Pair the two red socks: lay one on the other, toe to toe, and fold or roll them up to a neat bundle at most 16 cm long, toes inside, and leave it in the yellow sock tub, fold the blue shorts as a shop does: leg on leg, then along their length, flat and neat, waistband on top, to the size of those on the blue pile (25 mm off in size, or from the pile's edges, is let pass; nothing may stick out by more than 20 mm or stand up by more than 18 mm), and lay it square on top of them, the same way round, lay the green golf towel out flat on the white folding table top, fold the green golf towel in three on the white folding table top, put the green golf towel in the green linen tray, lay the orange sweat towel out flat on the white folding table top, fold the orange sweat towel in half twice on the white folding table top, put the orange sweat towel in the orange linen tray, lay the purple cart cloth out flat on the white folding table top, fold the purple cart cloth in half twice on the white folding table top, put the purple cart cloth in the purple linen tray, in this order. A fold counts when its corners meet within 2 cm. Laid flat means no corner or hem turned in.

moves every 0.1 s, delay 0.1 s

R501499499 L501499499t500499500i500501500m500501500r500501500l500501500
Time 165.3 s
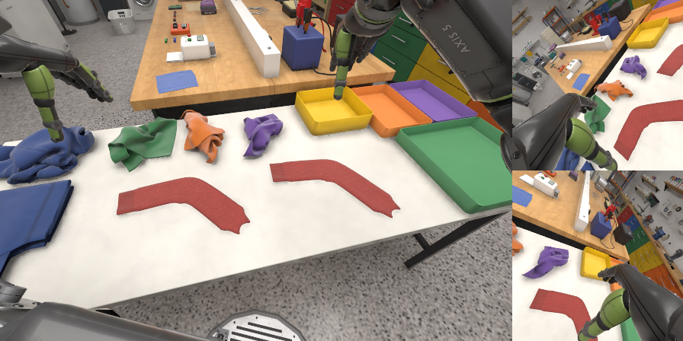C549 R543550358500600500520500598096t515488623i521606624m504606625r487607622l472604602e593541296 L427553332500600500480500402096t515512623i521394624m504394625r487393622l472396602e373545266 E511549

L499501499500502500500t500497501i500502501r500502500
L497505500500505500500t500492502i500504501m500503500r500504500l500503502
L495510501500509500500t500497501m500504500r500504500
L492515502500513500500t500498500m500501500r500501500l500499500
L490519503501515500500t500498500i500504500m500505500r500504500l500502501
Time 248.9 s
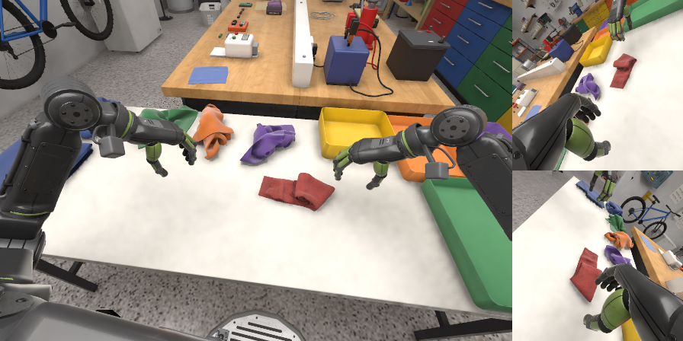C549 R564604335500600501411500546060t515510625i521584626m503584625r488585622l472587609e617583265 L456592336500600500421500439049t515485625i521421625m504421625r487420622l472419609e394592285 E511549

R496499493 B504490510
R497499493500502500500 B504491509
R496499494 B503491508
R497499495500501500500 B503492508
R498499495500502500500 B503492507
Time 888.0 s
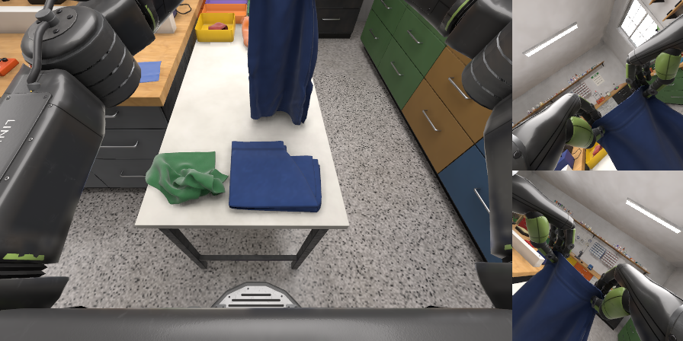C555 R535537428477574563474433569000t516543622i521559625m504556625r487553622l472555609e580531311 L503535428523574563475567430000t516458623i521443625m504445625r488449622l472447609e451532314 E500555

hold
hold
hold
hold
hold
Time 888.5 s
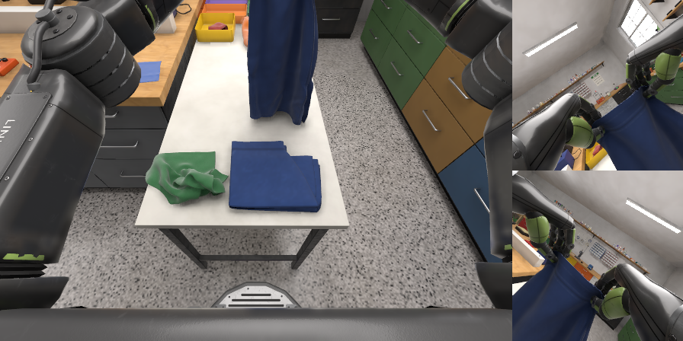C555 R535537428477574563474433569000t516543622i521559625m504556625r487553622l472555609e580531311 L503535428523574563475567430000t516458623i521443625m504445625r488449622l472447609e451532314 E500555

hold
hold
hold
hold
hold
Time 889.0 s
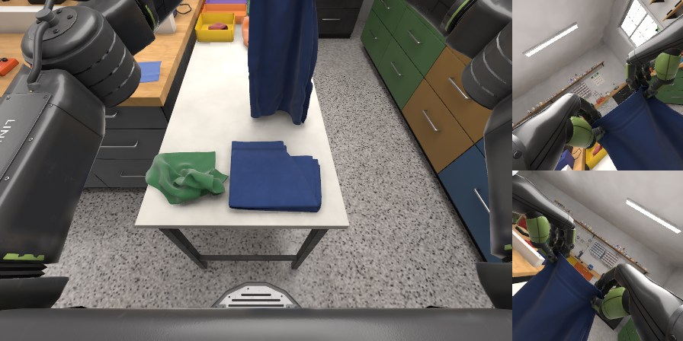C555 R535537428477574563474433569000t516543622i521559625m504556625r487553622l472555609e580531311 L503535428523574563475567430000t516458623i521443625m504445625r488449622l472447609e451532314 E500555

hold
hold
hold
hold
hold
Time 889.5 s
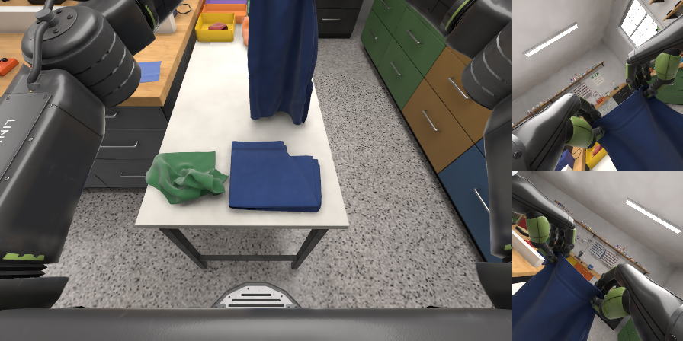C555 R535537428477574563474433569000t516543622i521559625m504556625r487553622l472555609e580531311 L503535428523574563475567430000t516458623i521443625m504445625r488449622l472447609e451532314 E500555

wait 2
R498501496 L497500495
R497504496 L496502494
R496506495 L494503493e490499500
R494507494500500500500 L493503492
R491505493 L490501492
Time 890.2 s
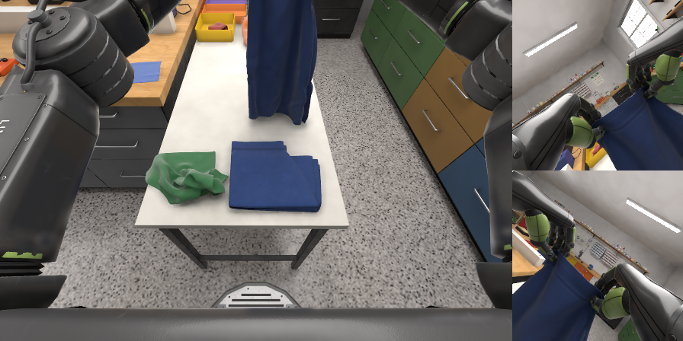C555 R534540427477574563474433569000t516543622i521559625m504556625r487553622l472555609e581531310 L502537427522574563475567430000t516458623i521443625m504445625r488449622l472447609e446532314 E500555

R490503493499501500500e495496500 L489502492
R488501492e494492500 L487501492499501500500
R487500490499502500500 L487500492499502500500
R487500490499502499500 L488498493499502500500
R488501490499502499500 L488500493499502500500
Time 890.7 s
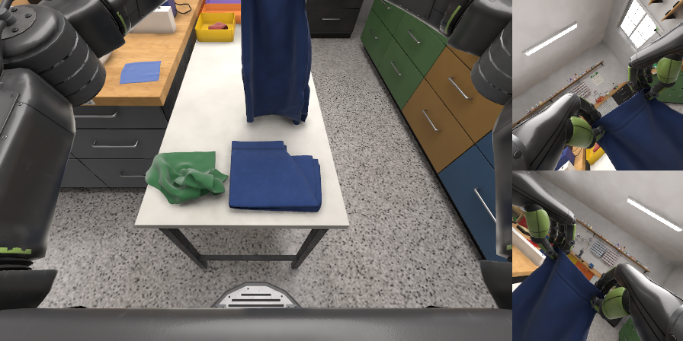C555 R529541425478575562475434571000t516543622i521559625m504556625r487553622l472555609e581527310 L497537425523575562474566430000t516458623i521442625m504445625r488449622l472447609e439532314 E500555

R489501490499503500500 L489500493499503500500
R489500490499503500500 L490499493499503500500
R489499489499503499500 L490499493499503501500
R490499489499503499500 L490499493499504501500
R492499490499503500500 L492499493499504500500
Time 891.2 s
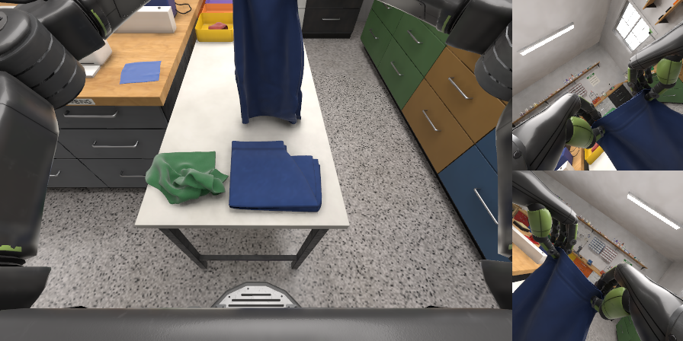C555 R523542421482577562478436573000t516543622i521559625m504556625r487553622l472555609e580526310 L492538423525576560470565430000t516458623i521443625m504445625r488449622l472447609e433532313 E500555

R493499491499503500500 L494499494499503500500
R495499493499503500500 L495499495499502500500
R496498495499502500500 L496498496
L498498497500501500500
hold
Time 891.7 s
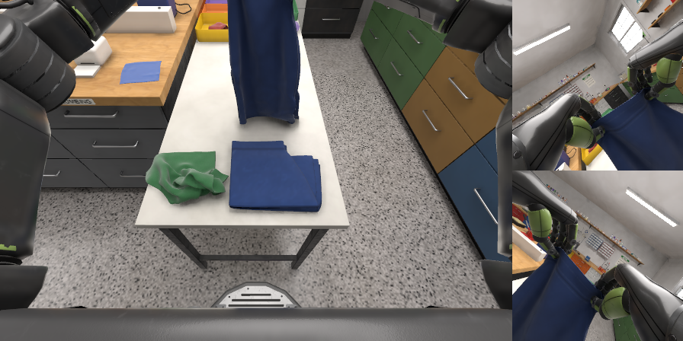C555 R520542418485578561482437576000t516543622i521559625m504556625r487553622l472555609e580525310 L488538421528577557466563430000t516458623i521443625m504445625r488449622l472447609e429534313 E500555

hold
hold
R500499497
L500499496
L500499495
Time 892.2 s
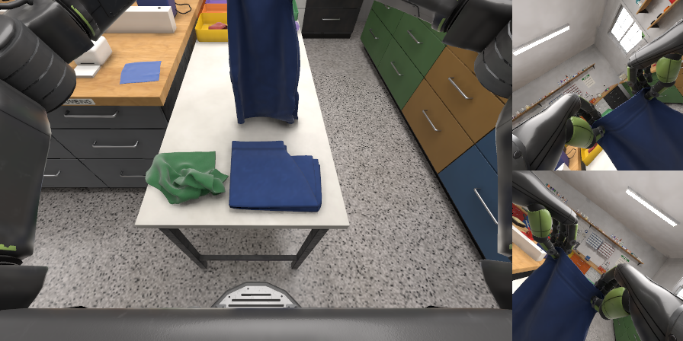C555 R520542418485578561482437576000t516543622i521559625m504556625r487553622l472555609e580525310 L488538422529577557466563431000t516458623i521443625m504445625r488449622l472447609e429534313 E500555

hold
hold
L500498497
hold
hold
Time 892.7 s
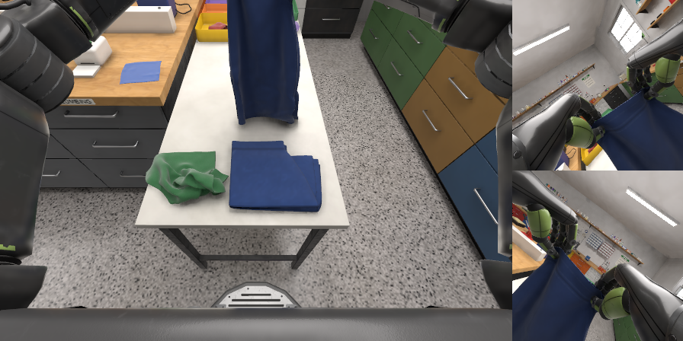C555 R520542418485578561482437576000t516543622i521559625m504556625r487553622l472555609e580525310 L488538421529577557466563431000t516458623i521443625m504445625r488449622l472447609e429534312 E500555

hold
hold
hold
hold
hold
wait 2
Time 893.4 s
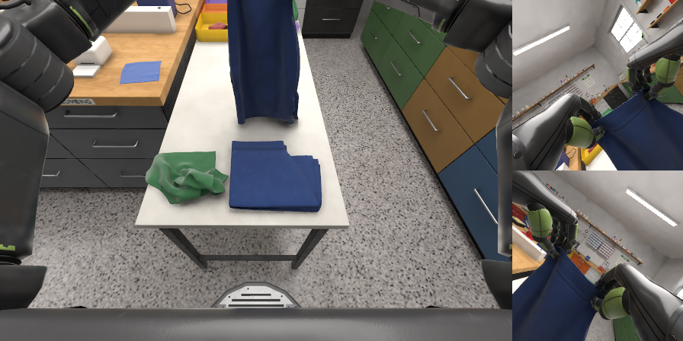C555 R520542418485578561482437576000t516543622i521559625m504556625r487553622l472555609e580525310 L488538421529577557466563431000t516458623i521443625m504445625r488449622l472447609e429534312 E500555

hold
hold
hold
R498499498 L498499497
R495500497 L495499496
R492500496501501500500e492499502 L492499496500501501500
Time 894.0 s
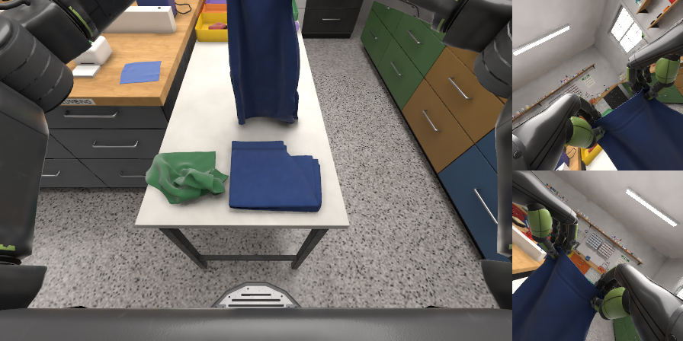C555 R519542418485578561482437576000t516543622i521559625m504556625r487553622l472555609e580525310 L488538421528577557466563431000t516458623i521443625m504445625r488449622l472447609e428534312 E500555

R489500495501502500500 L491498496500502501500
R488499494500503500500 L489498496500503500500
R488500493500504500500 L489499497500504500500
R487500493500504500500 L488500498500504500500
R486499493500505500500 L487500499500505500500
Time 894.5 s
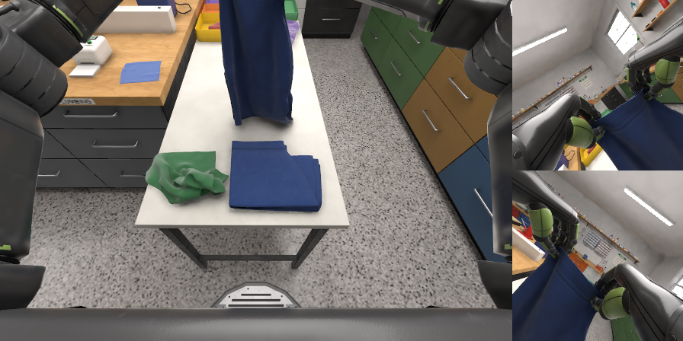C555 R513543416488577562486437576000t516543622i521559625m504556625r487553622l472555609e576525310 L482538421531578555462563432000t516458623i521443625m504445625r488449622l472447609e426535312 E500555

R487498493500506500500 L488500499500506500500
R489498493500506499500 L491501499500506500500
R494499494501506499500 L495504499500506500500
R500500495501505500500 L500508499500505500500
R505500496 L505509498
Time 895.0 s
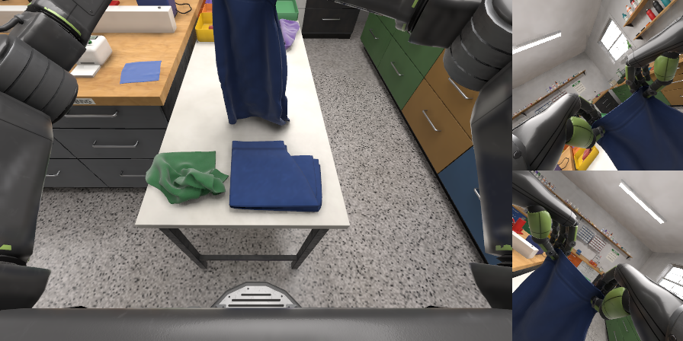C555 R508543413496577563494436577000t516543622i521559625m504556625r487553622l472555609e570524312 L478540421536578551455563437000t516458623i521443625m504445625r488449622l472447609e427539313 E500555

R508500496499500500500 L508507496e502502501
R511500496499498500500 L509504493500498500500
R513499496499496500500 L511500491500496500500
R514500495499496500500 L512500489499495501500
R514499495499496500500 L513500488499495501500
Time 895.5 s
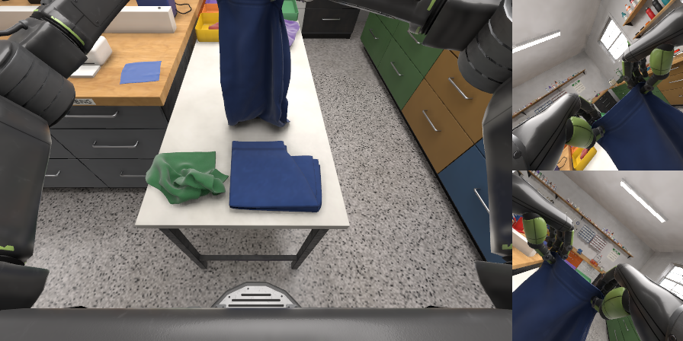C555 R513544412494578562492438578000t516543622i521559625m504556625r487553622l472555609e575524311 L482544420535578552456562435000t516458623i521442625m504445625r488449622l472447609e425540312 E500555

R513499494499496500500 L512500488499496501500
R512500493498496500500e513498496 L511501489498496501500
R511500493498496500500e511497495 L510500488498496501500
R510499493498496500500 L509500487498496501500e499490498
R508499491498496500500 L507501486498497501500e499491498
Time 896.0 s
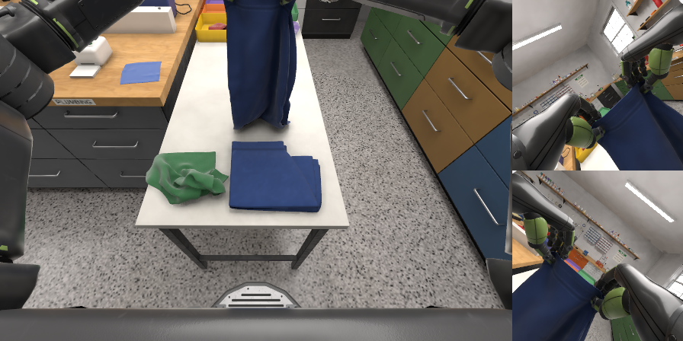C555 R519545409490580559486440579000t516543622i521559625m504556625r487553622l472555609e583523308 L488545415529580552460559430000t516458623i521443625m504445625r488449622l472447609e422535311 E500555

R506498491498497500500 L505498486498498501500
R504501490497497499500 L503501486497498501500
R502499490497497499500 L501499487498498501500
R501500489498498499500 L500501487498498502500
R501500488498498500500 L500500486498498502500
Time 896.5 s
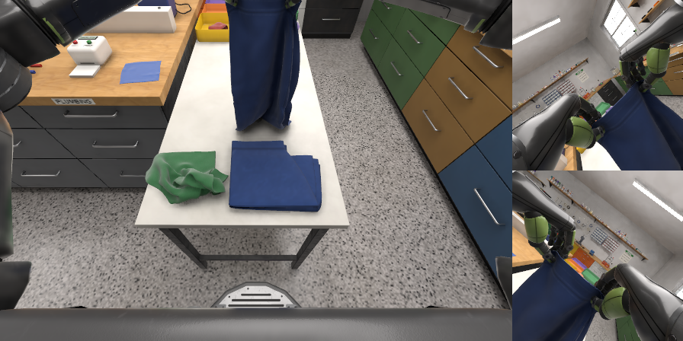C555 R521545405487583555480444580000t516543622i521559625m504556625r487553622l472555609e588522306 L489545408525583550462556426000t516458623i521443625m504445625r488449622l472447609e419531309 E500555

R500500487497498500500 L501500485498499501500
R501499487497498499500 L501499485497499501500
R501500487498498499500 L500500485497499501500
R500500487498498499500 L501500485498500501500
R499500487497498499500 L500501485498500501500
